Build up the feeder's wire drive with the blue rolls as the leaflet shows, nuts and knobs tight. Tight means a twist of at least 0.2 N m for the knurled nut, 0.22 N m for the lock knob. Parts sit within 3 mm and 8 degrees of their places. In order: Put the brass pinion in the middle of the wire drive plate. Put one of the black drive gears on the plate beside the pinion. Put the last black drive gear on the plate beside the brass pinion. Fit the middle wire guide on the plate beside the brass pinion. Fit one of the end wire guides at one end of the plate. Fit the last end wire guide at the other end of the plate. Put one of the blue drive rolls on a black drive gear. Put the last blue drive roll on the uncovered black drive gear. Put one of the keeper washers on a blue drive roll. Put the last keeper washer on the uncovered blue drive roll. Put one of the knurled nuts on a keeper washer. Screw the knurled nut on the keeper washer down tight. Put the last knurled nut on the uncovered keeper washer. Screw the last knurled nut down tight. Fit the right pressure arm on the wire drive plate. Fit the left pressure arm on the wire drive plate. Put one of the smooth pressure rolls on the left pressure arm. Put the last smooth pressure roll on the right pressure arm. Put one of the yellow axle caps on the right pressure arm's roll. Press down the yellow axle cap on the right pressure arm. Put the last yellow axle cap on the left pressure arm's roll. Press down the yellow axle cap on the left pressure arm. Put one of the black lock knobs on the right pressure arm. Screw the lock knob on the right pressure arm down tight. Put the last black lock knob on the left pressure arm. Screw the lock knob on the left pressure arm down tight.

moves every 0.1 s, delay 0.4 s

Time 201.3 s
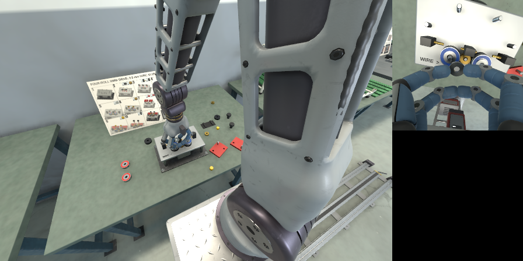C549 R480617334501600500577499564017t518483630i518516631m482505630r482493630e514474293 E476548

hold
hold
R500501501
R500503501
R500504501500501500500
R499506499500507500500
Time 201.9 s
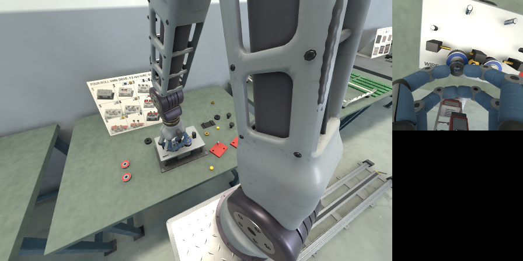C549 R479620333500600500577500563017t518483630i518516631m482505630r482493630e510476296 E476548

R498507499500514500500
R497509498500518500500
R498509499500518500500
R499508499500511500500
R499506500
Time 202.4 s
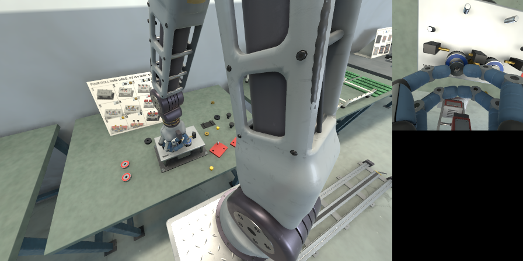C549 R478622334500600500581500559017t518483630i518516631m482505630r482493630e509477298 E476548

hold
R500501500500500500500
hold
hold
Rt500502499i500497499m500497499r500502499
